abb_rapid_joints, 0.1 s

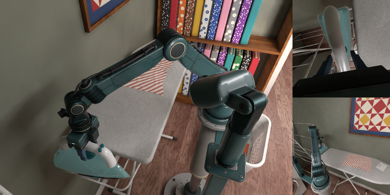R joints -44 43 74 0 63 43, 410 390 973, 0 0 -100, 0 -100 0, 58. Camera 81 728 1599, 25 -70 -67, -94 -33 0
MoveAbsJ [-43.6,43.2,73.8,0.1,62.8,43.4], vmax, fine, tool0;
g_MoveTo 58.2;

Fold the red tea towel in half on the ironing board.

MoveAbsJ [-43.7,42.8,73.6,0.2,63.3,43.4], vmax, fine, tool0;
